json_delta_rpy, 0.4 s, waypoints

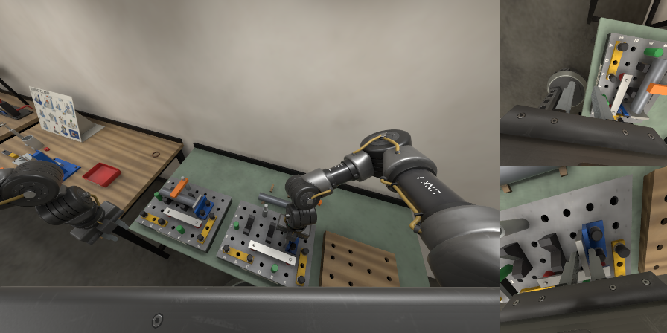R 332 -153 122, 0 -1 -100, -34 -94 0, 20. L 309 449 227, 0 0 -100, 91 -42 0, 32. Base. Head 0 51. Camera 126 0 812, 63 0 -78, 0 -100 0

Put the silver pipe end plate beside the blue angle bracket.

{"right": {"position": {"x": 0.1, "y": -0.8, "z": 12.2}, "rotation": {"roll": 0.5, "pitch": 0.1, "yaw": -0.5}}, "left": {"position": {"x": 0.1, "y": -0.1, "z": -0.1}, "rotation": {"roll": 0.4, "pitch": 0.0, "yaw": -0.6}}, "base": {"forward": 0.2, "left": 0.0, "turn_left": 0.0}, "head": {"pan": 0.2, "tilt": -0.1}}
